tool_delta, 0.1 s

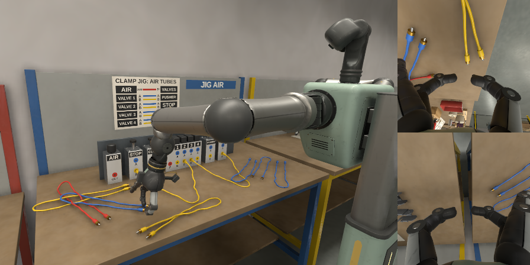R 706 341 1402, -5 100 8, -83 0 -56, 24, tips 0 -22 129, 23 100 132, 0 20 130, -23 99 132. L -164 445 685, -25 97 -7, 47 6 -88, 24, tips 0 22 129, 23 -102 129, 0 -20 130, -23 -102 129. Base. Camera 527, 1 25 97, 100 -4 0

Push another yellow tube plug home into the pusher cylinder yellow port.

R500500500500500500501t500500500i500504497m500500500r500504496 L497505512498498493501t500500500i500500500m500499500r500500500 B500500500
